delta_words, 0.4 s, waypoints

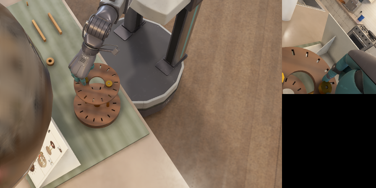R -84 1590 809, 0 100 0, -55 0 -83, 0, tips 4 33 121, 22 61 122, 6 34 80, -8 30 74, -17 32 65. Base. Camera 2761, 7 90 43, 100 -8 0

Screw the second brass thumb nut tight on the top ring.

R left 1 tipaway 0t512512495i495488496m500500500r500500500l500500500
